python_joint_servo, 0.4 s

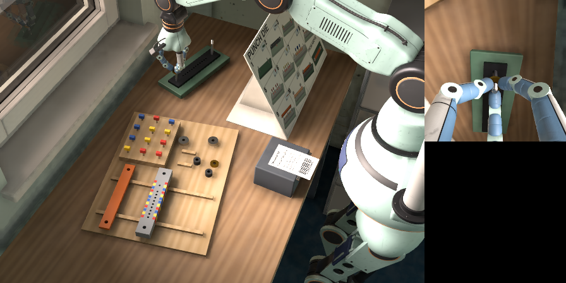R joints 11 66 51 1 59 31, 660 -126 83, -1 0 -100, 74 -67 -1, 9, tips 0 -12 145, 12 7 145, -11 6 145. Torso joints 322. Base. Camera 85 963 1149, 25 -61 -75, -92 -40 1
arm.servo_j([0.186, 1.158, 0.896, 0.013, 1.033, 0.545])
arm.gripper.move(0.009)
arm.move_thumb(0.000, -0.012, 0.145)
arm.move_index(0.012, 0.007, 0.145)
arm.move_middle(-0.011, 0.006, 0.145)
torso.move(0.322)
base.move(0.000, 0.000, 0.000)

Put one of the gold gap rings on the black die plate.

arm.servo_j([0.186, 1.178, 0.886, 0.013, 1.022, 0.545])
arm.gripper.move(0.000)
arm.move_thumb(0.000, -0.008, 0.143)
arm.move_index(0.004, 0.003, 0.141)
arm.move_middle(-0.003, 0.002, 0.141)
